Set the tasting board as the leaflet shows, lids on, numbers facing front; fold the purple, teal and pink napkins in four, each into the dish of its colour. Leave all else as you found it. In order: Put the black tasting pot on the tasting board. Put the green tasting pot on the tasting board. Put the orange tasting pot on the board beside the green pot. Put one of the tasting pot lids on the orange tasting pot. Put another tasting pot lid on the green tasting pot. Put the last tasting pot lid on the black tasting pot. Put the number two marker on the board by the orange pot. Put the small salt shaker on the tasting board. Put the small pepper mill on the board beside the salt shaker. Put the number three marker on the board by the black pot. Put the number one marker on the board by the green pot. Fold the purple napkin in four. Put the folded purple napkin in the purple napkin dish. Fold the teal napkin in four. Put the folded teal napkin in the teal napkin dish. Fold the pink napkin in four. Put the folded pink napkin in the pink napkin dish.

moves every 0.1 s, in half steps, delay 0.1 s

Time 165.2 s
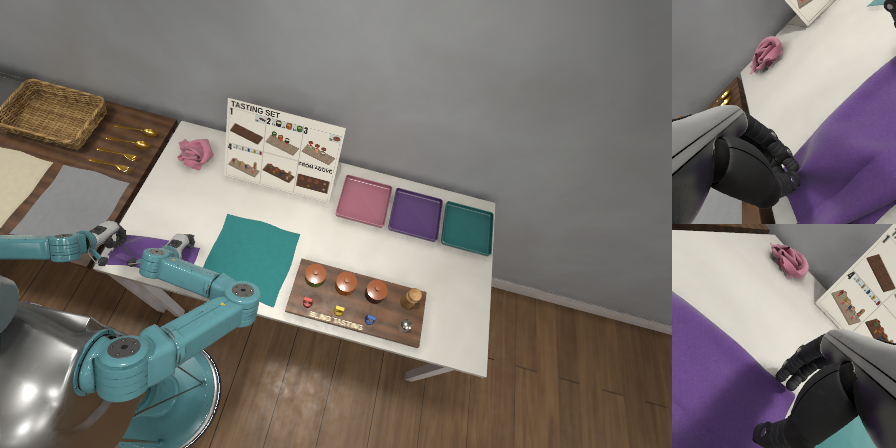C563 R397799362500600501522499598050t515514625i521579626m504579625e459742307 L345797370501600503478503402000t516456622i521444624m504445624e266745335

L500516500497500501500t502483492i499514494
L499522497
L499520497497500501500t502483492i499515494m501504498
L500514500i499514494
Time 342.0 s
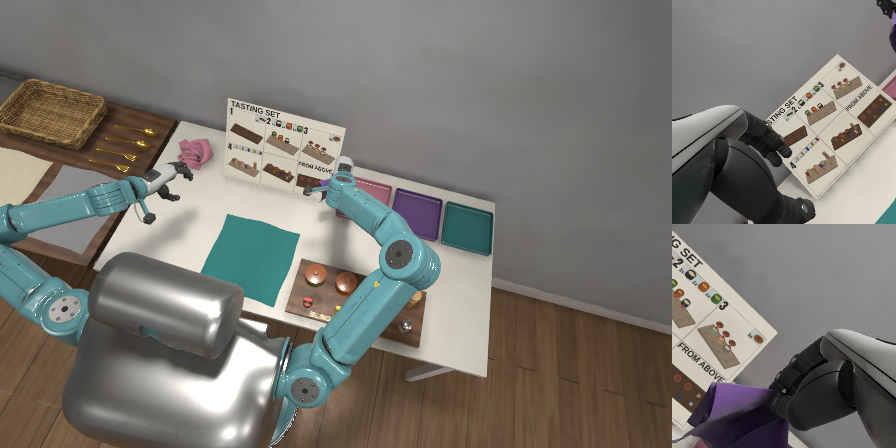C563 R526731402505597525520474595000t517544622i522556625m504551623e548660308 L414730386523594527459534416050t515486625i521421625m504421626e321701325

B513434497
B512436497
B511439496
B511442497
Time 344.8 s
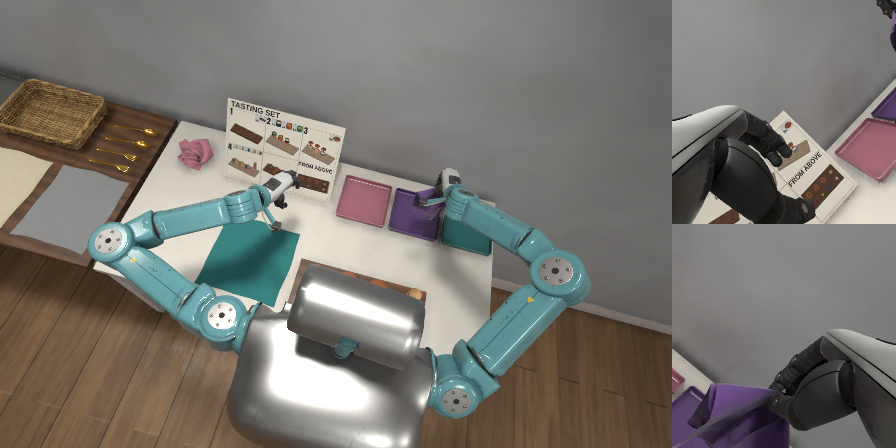C563 R598731398506597525522474594000t517544622i522556625m504551623e622661304 L486730385524594526456534417050t515486625i521421625m504421626e395701326

hold
hold
hold
hold
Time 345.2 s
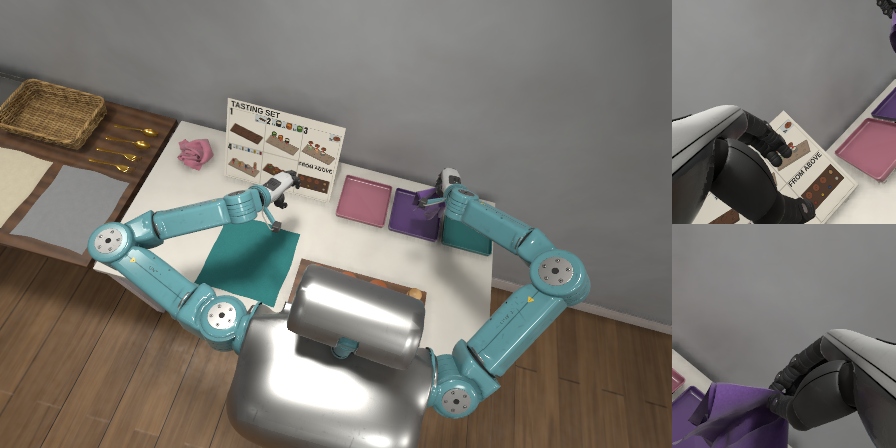C563 R598731398506597525522474594000t517544622i522556625m504551623e622661304 L486730385524594526456534417050t515486625i521421625m504421626e395701326

hold
hold
hold
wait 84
R500504500e509512501 L500502500
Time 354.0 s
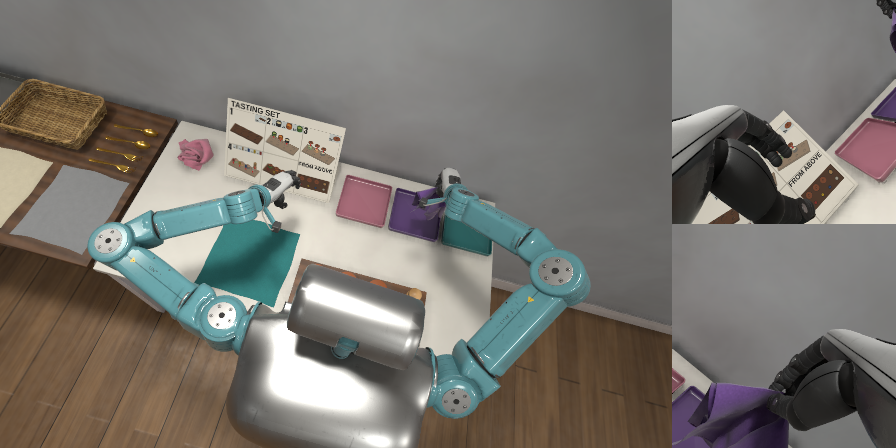C563 R598731398506597525522474594000t517544622i522556625m504551623e622661304 L486730385524594526456534417050t515486625i521421625m504421626e395701326

R499514502e532550500 L500514500e501524503
R499530502e550592502 L502530501e501550505
R502548501e554618504 L501546503e503564506
R503556502e545626506 L501554503e501564505
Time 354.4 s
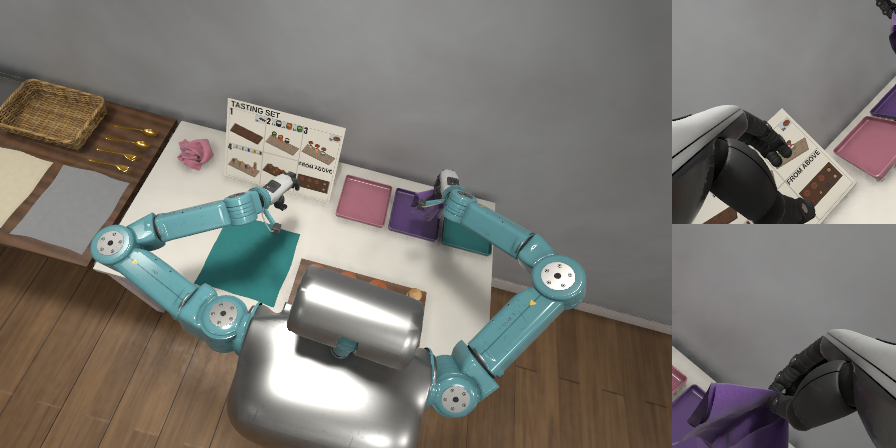C563 R598734398506597525522474594000t517544622i522556625m504551623e628670304 L486733385524594526457534417050t515486625i521421625m504421626e395706326

R502554501e535616507 L500554500500500500500e501562505
R500548500500500500500e526602506 L500548500e500558507
R500544500e521594508 L500544500e500556507
R500544500e518596508 L500544500e500556507
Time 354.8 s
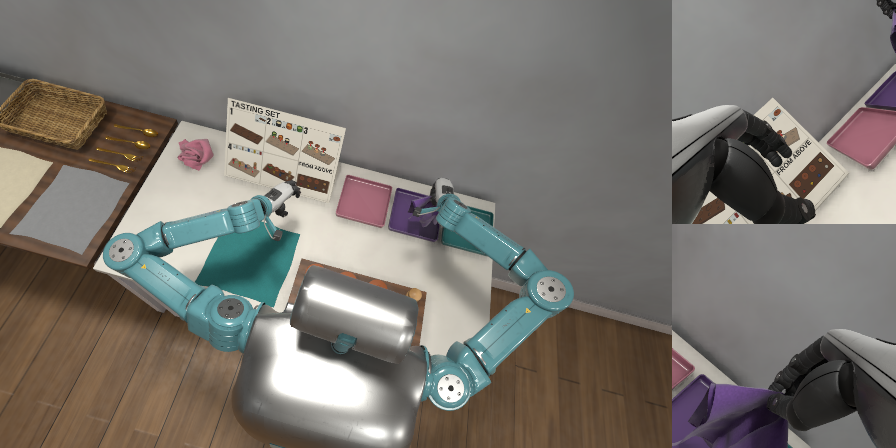C563 R598746398506597525522475594000t517544622i522556625m504551623e635695305 L486744385524594526457534417050t515486625i521421625m504421626e395719327

R500544500e517602507 L500544500e500558507
R498540499e513604510 L500538500e500556507
R501528498e510598511 L501528498e502552508
Re504576509 L499512497e501536505
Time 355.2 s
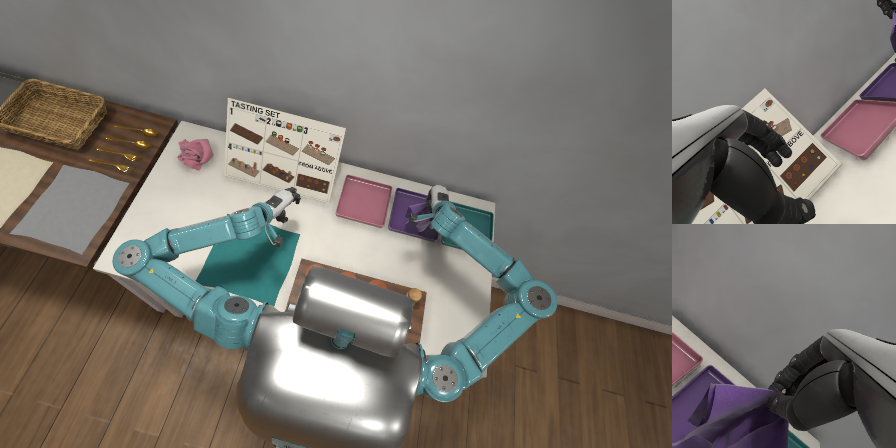C563 R598755398506597525522475594000t517544622i522556625m504551623e639716307 L486754385524594526457534417050t515486625i521421625m504421626e395731329

hold
R498496499
hold
hold
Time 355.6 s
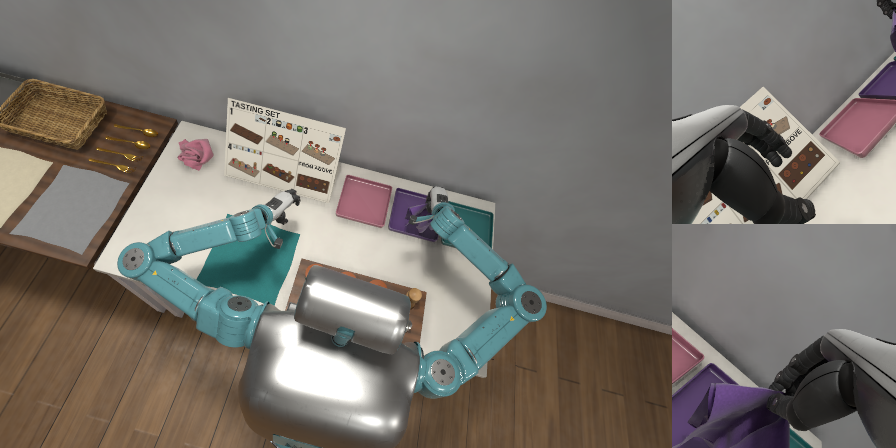C563 R599756397506597525522474594000t517544622i522556625m504551623e640725308 L486755385524594526457534417050t515486625i521421625m504421626e395735329

hold
hold
hold
hold
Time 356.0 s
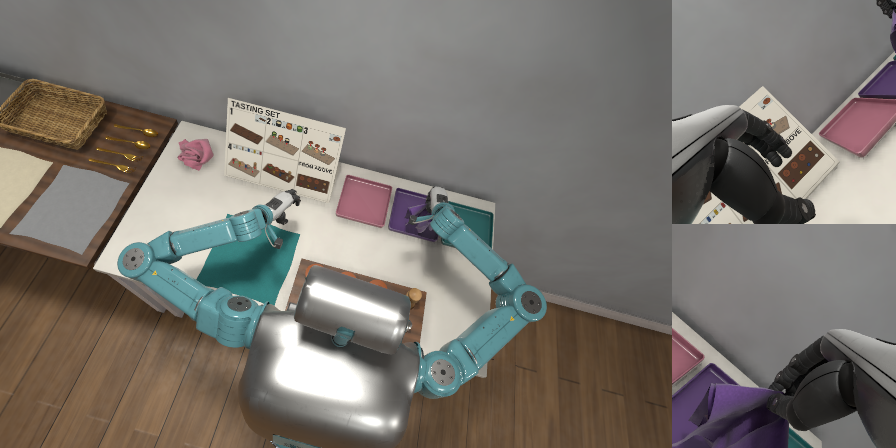C563 R598756397506597525522475594000t517544622i522556625m504551623e640725308 L486755385524594526457534417050t515486625i521421625m504421626e395735329

hold
R498506496497500501500
R498510492495500501500
R496520484486500504500
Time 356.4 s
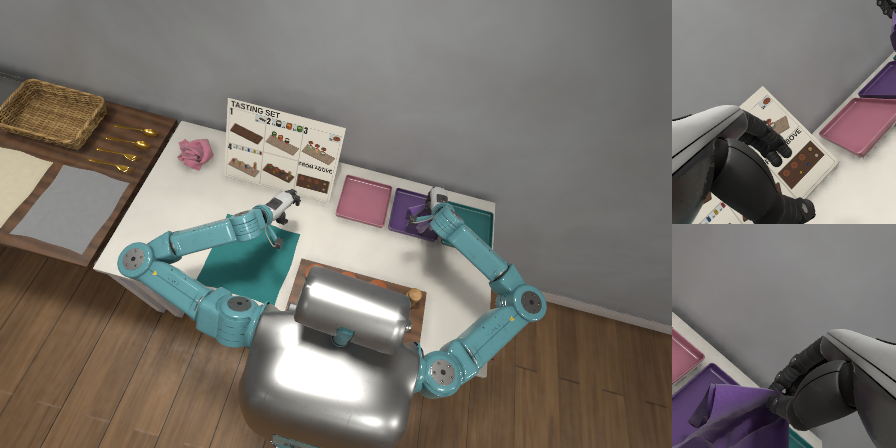C563 R598756397506597524522475594000t517544622i522556625m504551623e640725308 L486755385524594526457534417050t515486625i521421625m504421626e395735329

R494526478481502505500
R494532475478502506500
R494534478478500506500
R497538494484500504500
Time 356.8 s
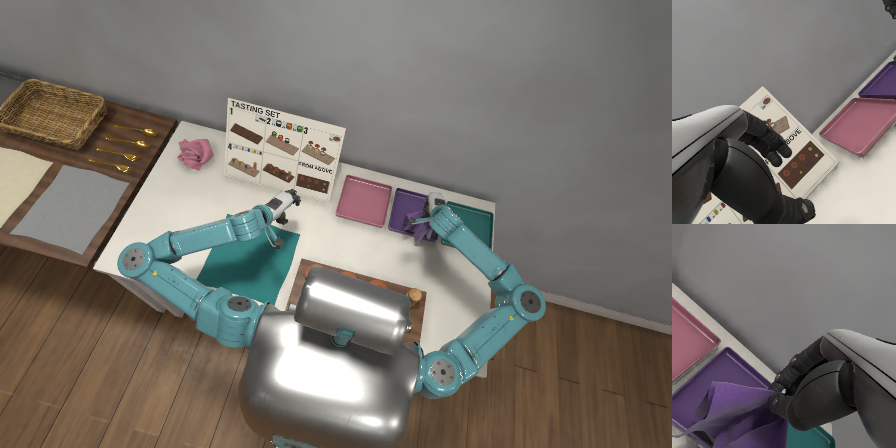C563 R597761393503599512523487596000t517544622i522556625m504551623e639726309 L486755385524594526457534417050t515486625i521421625m504421626e395735329

R503540511489500503500
R506540525
R508536533
R509536536
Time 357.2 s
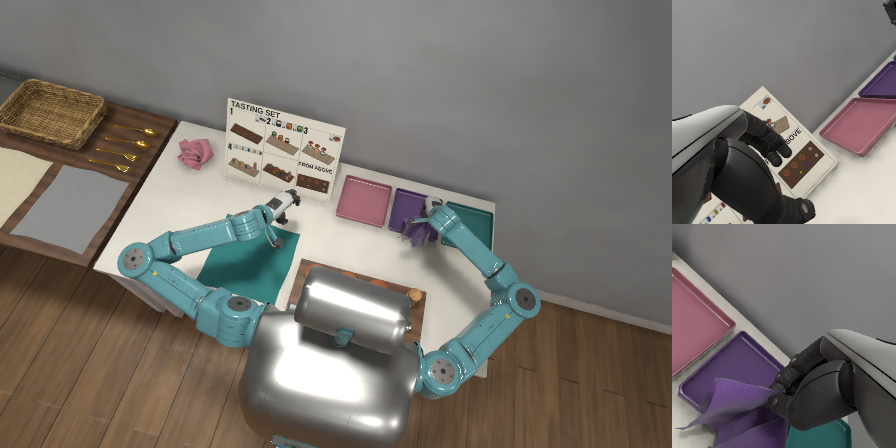C563 R597769394501600503523497597000t517544622i522556626m504551623e638729311 L486755385524594526457534417050t515486625i521421625m504421626e395735329

R509534536
R507536535
R509534536
R508536537
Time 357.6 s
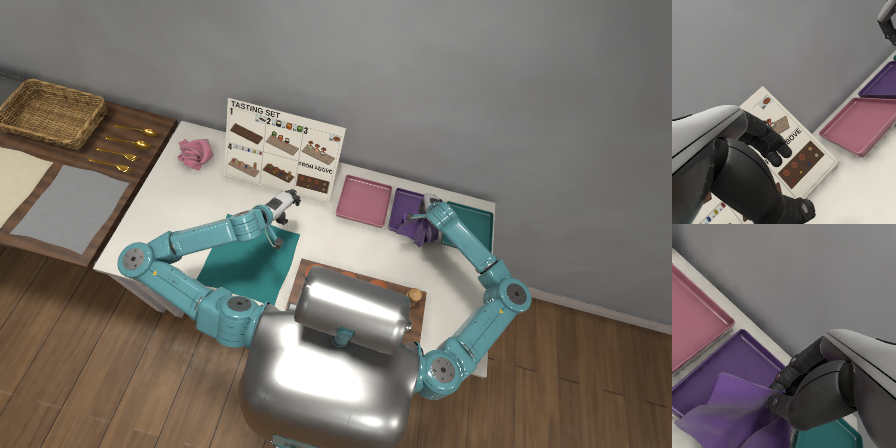C563 R599777401501600503523497597000t517544622i522556626m504551623e634732314 L486755385524594526457534417050t515486625i521421625m504421626e395735329

R508536537
R509534536
R509534536
R509534536
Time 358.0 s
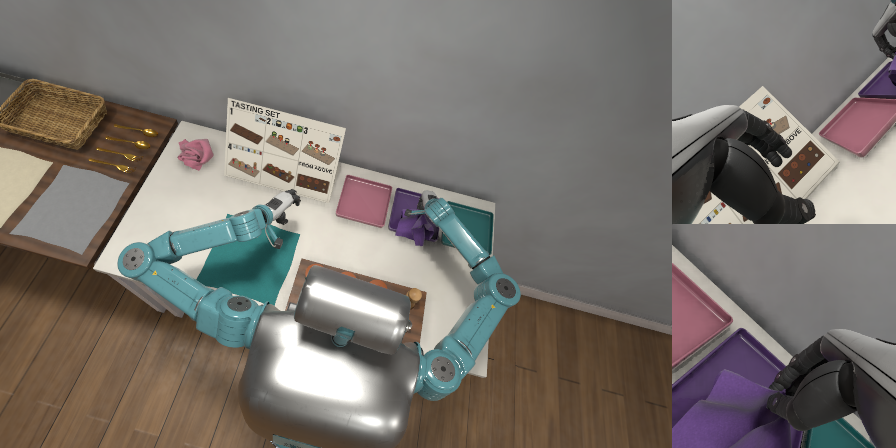C563 R601784409501600503523497597000t517544622i522556626m504551623e630736319 L486755385524594526457534417050t515486625i521421625m504421626e395735329

R509536536
R507536535
R507534535
R509530536
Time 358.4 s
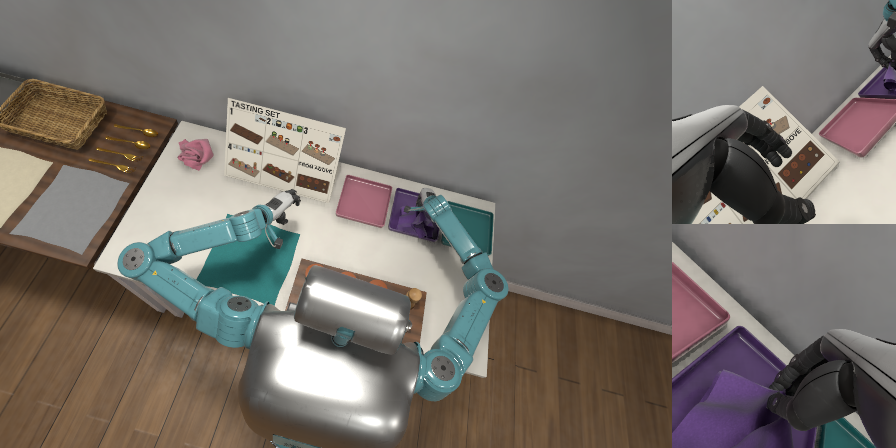C563 R603792416501600503523497597000t517544622i522556626m504551623e624739323 L486755385524594526457534417050t515486625i521421625m504421626e395735329

R507528535
R507522532503500499500
R508518530
R509514528505500499500
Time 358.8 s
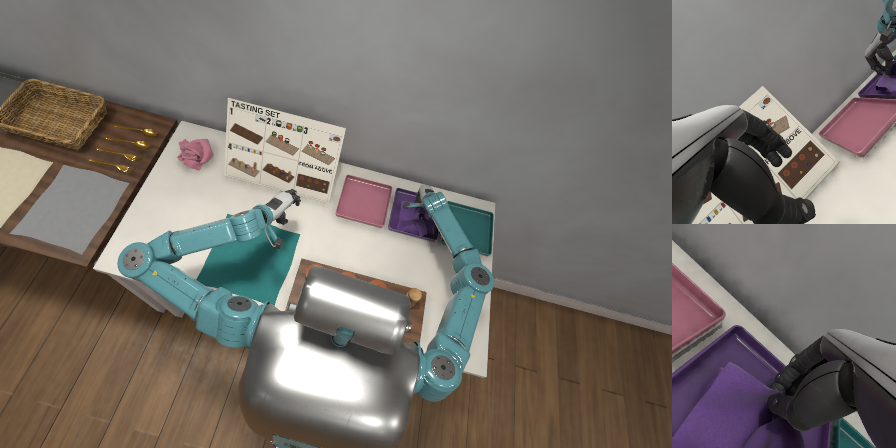C563 R604798424501600504523496597000t517544622i522556626m504551623e616742328 L486755385524594526457534417050t515486625i521421625m504421626e395735329

R507512527
R506510525504502498500
R505508519
R503506511503500499500
